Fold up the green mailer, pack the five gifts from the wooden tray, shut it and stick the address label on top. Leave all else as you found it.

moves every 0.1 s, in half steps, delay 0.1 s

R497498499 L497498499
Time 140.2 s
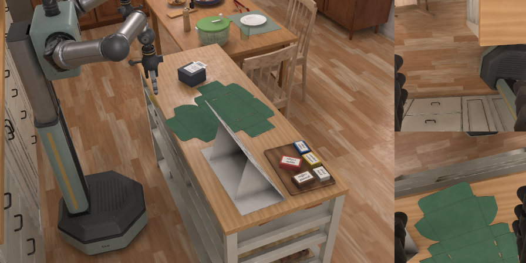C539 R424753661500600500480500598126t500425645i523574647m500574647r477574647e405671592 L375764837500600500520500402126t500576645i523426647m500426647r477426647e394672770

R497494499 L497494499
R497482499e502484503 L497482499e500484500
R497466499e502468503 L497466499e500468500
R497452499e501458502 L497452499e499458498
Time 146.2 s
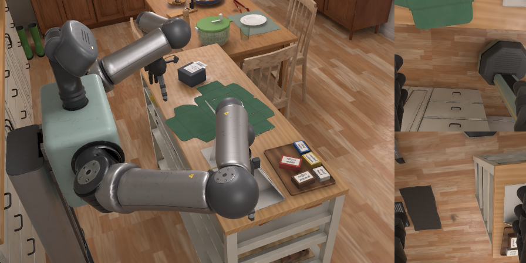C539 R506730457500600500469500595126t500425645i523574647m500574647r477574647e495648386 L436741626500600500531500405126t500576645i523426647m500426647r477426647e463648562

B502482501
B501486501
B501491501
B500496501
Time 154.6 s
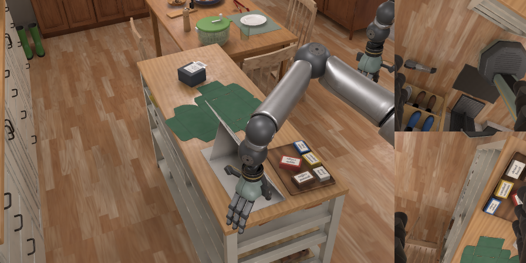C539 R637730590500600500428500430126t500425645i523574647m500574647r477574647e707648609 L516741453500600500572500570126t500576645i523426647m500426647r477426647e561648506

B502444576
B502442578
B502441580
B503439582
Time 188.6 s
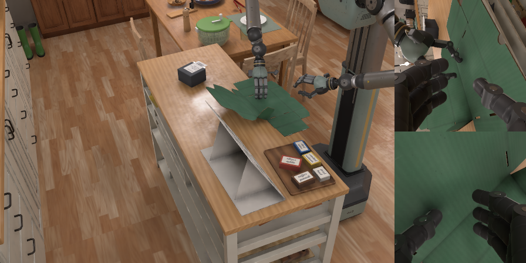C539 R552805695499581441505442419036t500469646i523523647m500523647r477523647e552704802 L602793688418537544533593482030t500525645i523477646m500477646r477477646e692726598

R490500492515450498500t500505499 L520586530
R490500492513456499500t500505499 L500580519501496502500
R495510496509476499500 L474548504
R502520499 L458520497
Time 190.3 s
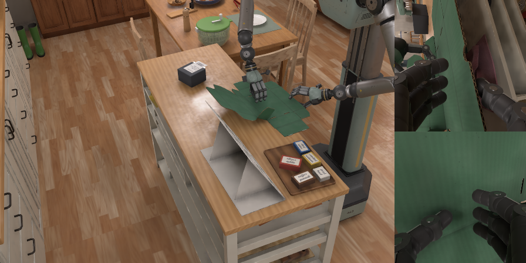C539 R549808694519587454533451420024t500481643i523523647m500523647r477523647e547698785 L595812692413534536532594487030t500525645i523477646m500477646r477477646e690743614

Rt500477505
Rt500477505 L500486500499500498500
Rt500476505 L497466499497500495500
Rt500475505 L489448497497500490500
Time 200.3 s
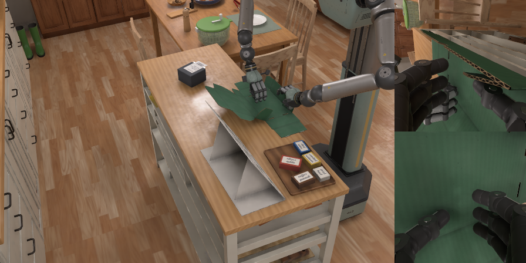C539 R549808693519587454534450420027t500478644i523523647m500523647r477523647e547698785 L578798678470550581517587453030t500525645i523477646m500477646r477477646e660722593

L479438447490480495500
L500430453486466492500
L528440464484454493500
L559474466496446500500
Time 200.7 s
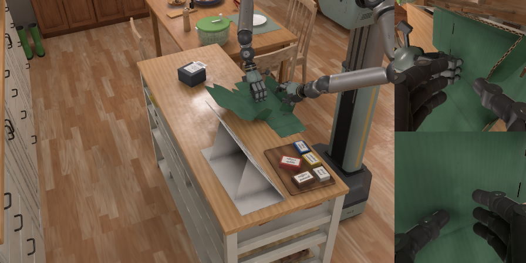C539 R549808693519587454534450420027t500478644i523523647m500523647r477523647e547698785 L576785667457558569531581451030t500525645i523477646m500477646r477477646e666713587

L585512467509446511500
L599534466516448518500
L599542466515450521500
L580540470510458517500e540512515
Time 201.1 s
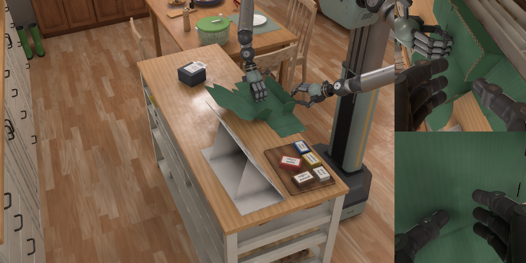C539 R549808693519587454534450420028t500478644i523523647m500523647r477523647e547698785 L594788659430550550541586470030t500525645i523477646m500477646r477477646e688703585

L555530478507470512500e523520514
L525516492505484509500
L510508501
hold
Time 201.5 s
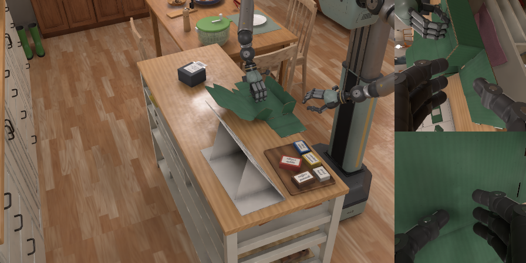C539 R549808693519587454534450420028t500478644i523523647m500523647r477523647e547698785 L603793654418542538538591483030t500525645i523477646m500477646r477477646e695706588

hold
L497514502t500502500i500498500m500498500r500498500
L493532500t500506500i500494500m500494500r500495500
L487552498t500508500i500492500m500492500r500493500
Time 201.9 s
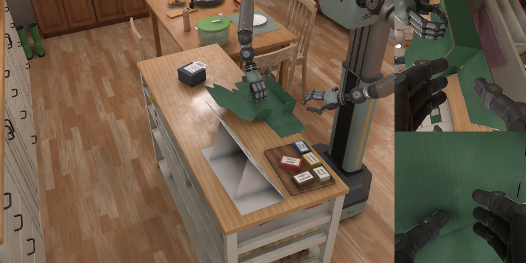C539 R549808693519587454534450420028t500478644i523523647m500523647r477523647e546698785 L603795655418542538538591483031t500525645i523476646m500476646r477476646e695707588

L485564498
L486562497
L488552496
L473530493
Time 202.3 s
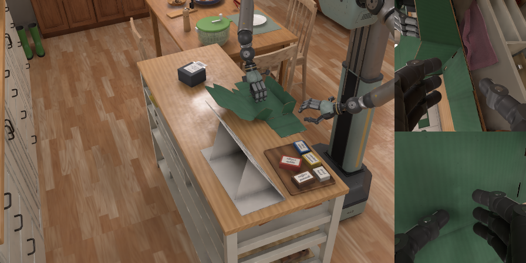C539 R549808693519587454534450420028t500478644i523523647m500523647r477523647e547698785 L600808653418542539538591483045t500532645i523469646m500469646r477470646e693717592

L453510491
L441500491
L445492494497500499500
L467472499490504503500
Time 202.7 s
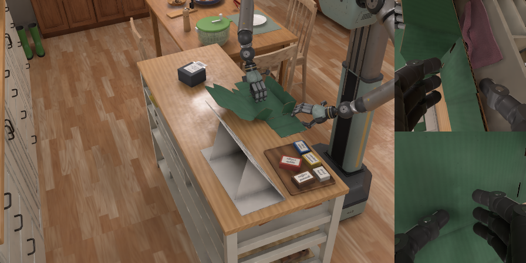C539 R549808693519587454534450420028t500478644i523523647m500523647r477523647e547698785 L590811652418542538538591482046t500533645i523469646m500469646r477469646e689722594

Rt500477503 L493452507482510509500
L501444518474512511500
L497440530471514513500e495474484
L494444544469516514500
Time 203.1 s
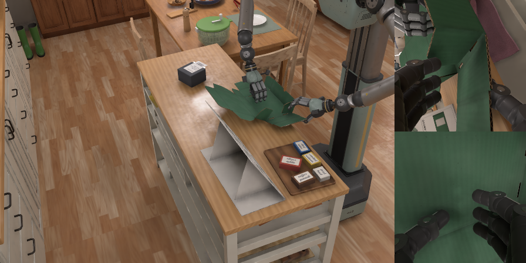C539 R549808693519587454534450420028t500478643i523523647m500523647r477523647e547698785 L587801654418542538530589466048t500535645i523469646m500469646r477469646e688718592

Rt500477504 L493452551469516514500t500496499
L492466552471516513500
L494478544478512511500t500495499
L507498507500500500500t500495499
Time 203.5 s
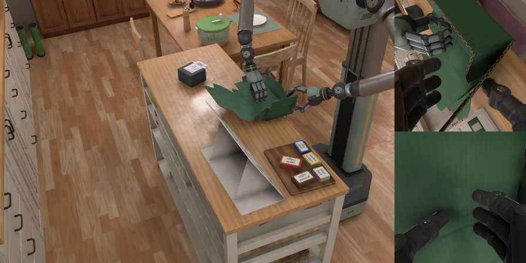C539 R549808693519587454534450420028t500478643i523523647m500523647r477523647e547698785 L586792663418542538516581444048t500535645i523469646m500469646r477469646e686717591

L524516474520490490500t500495499
Rt500477505 L553524468527488486500
L568514482524492481500t500497500
L550476498513506468500
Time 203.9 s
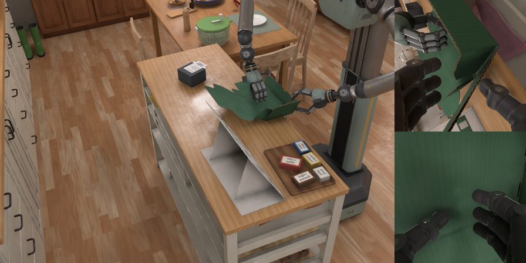C539 R549808693519587454534450420028t500477643i523523647m500523647r477523647e547698785 L596795659420544539527586458044t500531644i523469646m500469646r477469646e691712589

L515436509505522455500t500501500
L479430520498530454500
L460442527493532458500t500503500
Rt500478505 L433458536488534465500
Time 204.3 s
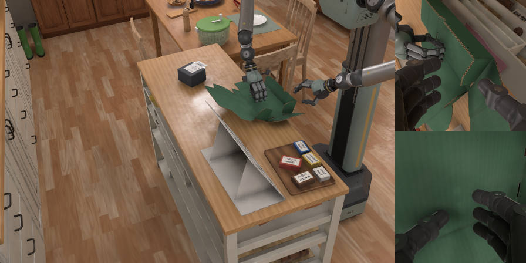C539 R549808693519587454534450420028t500478643i523523647m500523647r477523647e547698785 L596784662442563551543577453044t500531644i523469646m500469646r477469646e689699584

L402474543483536475500
L400486540482530485500e349558522
R508522509 L418488531485524491500
L451490520491516494500
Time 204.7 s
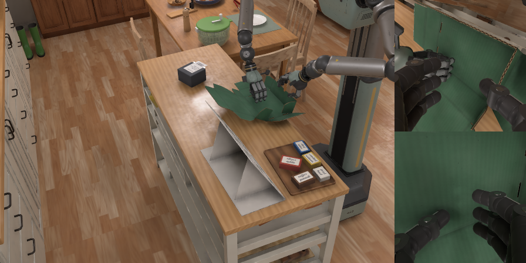C539 R549808693519587454534450420027t500479644i523523647m500523647r477523647e547698785 L576780671467578554540563434046t500532644i523469646m500469646r477469646e658711587

L482494509
hold
Rt500476505
Rt500476504
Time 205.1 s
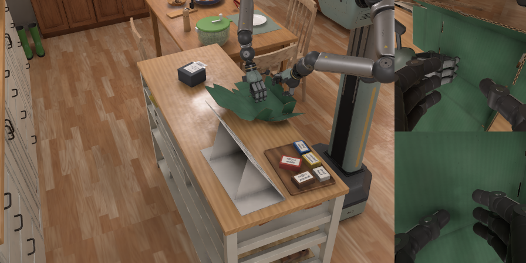C539 R549808693519587454534450420027t500478644i523523647m500523647r477523647e547698785 L574779672469579554540562432046t500532644i523469646m500469646r477469646e653711588

Rt500476504 L490512506497500499500t500497500i500503500m500503500r500503500
L477532512493502497500t500496500i500504500m500504500r500504500
L464552517487504494500i500504500m500504500r500504500
L455568525482504490500t500496500i500504500m500504500r500504500
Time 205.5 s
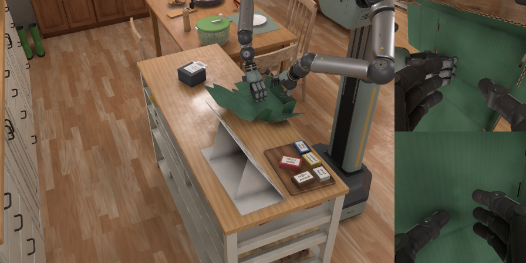C539 R549808693519587454534450420027t500478644i523523647m500523647r477523647e547698785 L570784673471581551540559430041t500530644i523472646m500472646r477472646e650713590

L464580529477500486500t500496500i500504500m500504500r500504500
L481584526473496486500i500504500m500504500r500504500
R506508510 L494574520477496489500i500501500m500501500r500501500
R506488513t500475503 L500552512487498494500t500488497i500506499m500506499r500506499
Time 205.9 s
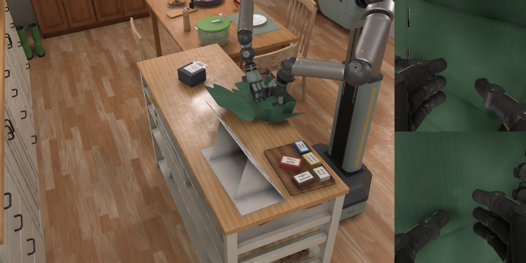C539 R549807693519587454534450420027t500478644i523523647m500523647r477523647e546698785 L564802678480591537545542421033t500526644i523476646m500476646r477476646e633721601

R504456521493502497500 L502536503493498497500t500498500i500501500m500501500r500501500
R501424528485506495500t500483501e504464568 L505528501t500493498i500504499m500503499r500504499
R503404540476510491500t500506499e516462600 L504516502t500504502i500499501m500498501r500498501
R512404554467512488500t500516498e533476620 L505512504
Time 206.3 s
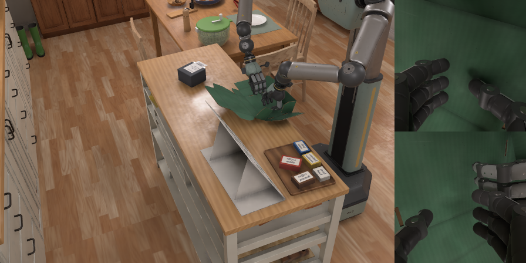C539 R549795698520583447530444423049t500456647i523523647m500523647r477523647e547693795 L564809678481593532547537420021t500518642i523479646m500479646r477479646e630725606

R529426567467510488500t500518498 Lt500509504i500498501
R550458578470504490500 Lt500511504
R567488583473500491500 Lt500512505
R577508584476496491500 Lt500513505
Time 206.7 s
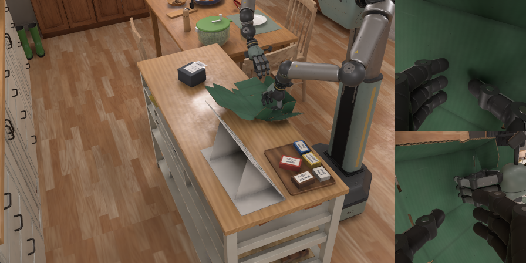C539 R559782715523565428520424438032t500474645i523523647m500523647r477523647e561690827 L564809679481593532547537420024t500519642i523477647m500477647r477477647e630725606

R578516586479496492500 Lt500514505
R575512585481496493500 Lt500514505
R565508573484496493500e548492548 Lt500515505
R547506554488496496500 Lt500515505
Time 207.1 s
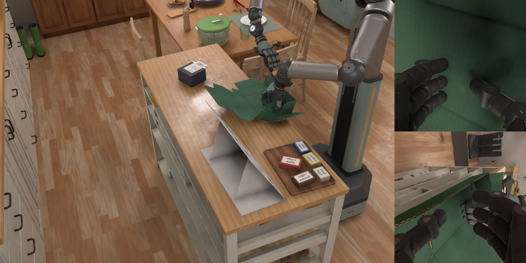C539 R574784731528554421518416449031t500475645i523523647m500523647r477523647e572691839 L563808679481593532547537419026t500521644i523477647m500477647r477477647e629724606

R527504528492498498500 Lt500516504
R512502512 Lt500516504
R503500501 Lt500516504
Lt500517504
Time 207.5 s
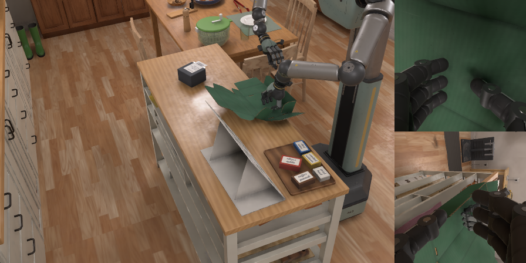C539 R579785737529550418517413454031t500475645i523523647m500523647r477523647e577690844 L563808679481593531547537419027t500522644i523477647m500477647r477477647e629724606

Lt500518504
hold
Lt500519504
R501500497
Lt500519503
Lt500519503
hold
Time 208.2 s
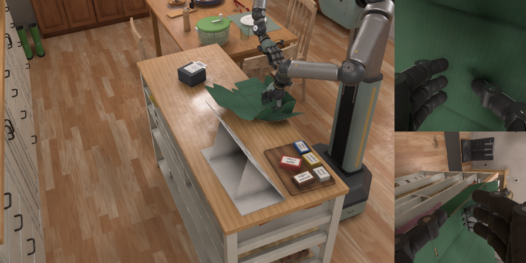C539 R579785737530550418517413453031t500475645i523523647m500523647r477523647e577690844 L563808679481593532547537420028t500523644i523477647m500477647r477477647e629724606

hold
R495524496
R490550495e480532475
R483568492500498500500e477546467
R476568491
